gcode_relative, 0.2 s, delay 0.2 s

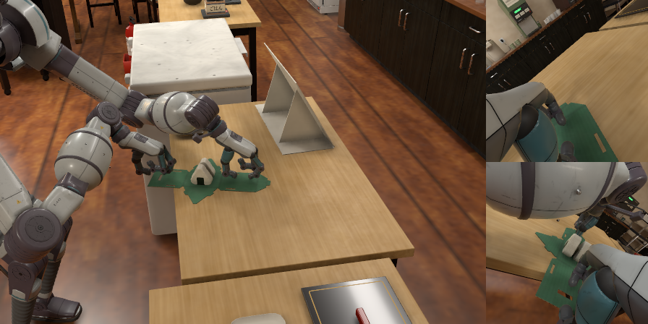R 556 50 772, 12 -1 -99, 99 -5 12, 21, tips 24 29 133, 25 87 135, 8 54 93. L 839 64 773, 4 0 -100, -100 -1 -4, 18, tips 24 -31 133, 25 -85 136, 8 -54 90. Base. Camera 1062 -1297 1674, -14 84 -52, 99 15 -3

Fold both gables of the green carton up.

T1 G91 G1 X0.0 Y0.0 Z-2.0
T2 G91 G1 X0.0 Y-0.4 Z-2.6 A0.0 B0.0 C0.0 S27.0
T2 M100 (thumb) 0.0 1.1 0.7
